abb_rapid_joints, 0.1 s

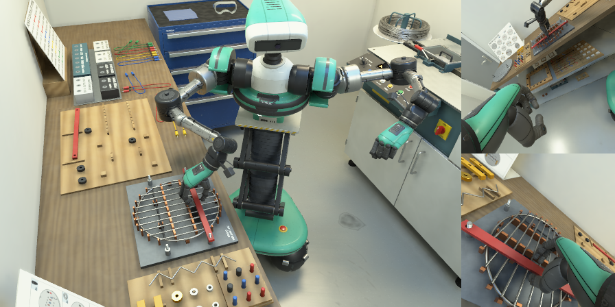R joints 93 29 -84 87 49 -108 110, 596 -163 49, 2 0 -100, 51 -86 1, 29, tips 15 25 124, 23 70 125, 7 68 125, -10 41 60, -22 40 55. L joints 74 112 -54 112 129 -71 -46, 370 421 163, 1 0 -100, -68 73 -1, 5, tips 18 -32 106, 18 -61 108, 6 -44 74, -10 -41 66, -22 -39 59. Torso joints 217. Base. Camera 1446 130 965, -76 -16 -63, -22 98 1
T_ROB_R: MoveAbsJ [93.0,29.3,-83.6,86.6,49.2,-107.6,109.8], vmax, fine, tool0;
T_ROB_R: g_MoveTo 29.4;
T_ROB_R: Set_thumb [15.1,24.8,124.2];
T_ROB_R: Set_index [23.2,70.5,125.2];
T_ROB_R: Set_middle [6.8,67.9,124.9];
T_ROB_R: Set_ring [-10.3,41.1,60.3];
T_ROB_R: Set_little [-22.0,40.3,55.1];
T_ROB_L: MoveAbsJ [74.3,111.8,-54.3,111.9,129.2,-70.9,-46.1], vmax, fine, tool0;
T_ROB_L: g_MoveTo 5.1;
T_ROB_L: Set_thumb [17.8,-32.4,106.0];
T_ROB_L: Set_index [18.2,-61.4,108.3];
T_ROB_L: Set_middle [6.4,-43.6,74.0];
T_ROB_L: Set_ring [-9.5,-40.5,65.6];
T_ROB_L: Set_little [-21.5,-39.4,59.2];
Set_torso [217.3];
Set_base [0.0,0.0,0.0];

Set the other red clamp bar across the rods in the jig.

T_ROB_R: MoveAbsJ [93.6,29.5,-83.0,86.8,49.9,-108.5,109.1], vmax, fine, tool0;
T_ROB_R: g_MoveTo 28.0;
T_ROB_R: Set_thumb [15.4,25.0,124.2];
T_ROB_R: Set_index [23.5,68.6,125.6];
T_ROB_R: Set_middle [6.8,68.1,124.6];
T_ROB_R: Set_ring [-10.3,40.1,64.6];
T_ROB_R: Set_little [-21.1,39.2,58.5];
T_ROB_L: g_MoveTo 5.5;
T_ROB_L: Set_thumb [17.9,-31.7,106.5];
T_ROB_L: Set_index [18.2,-60.6,108.3];
T_ROB_L: Set_middle [6.4,-43.5,74.1];
T_ROB_L: Set_ring [-9.6,-40.2,65.3];
T_ROB_L: Set_little [-21.1,-39.7,58.4];
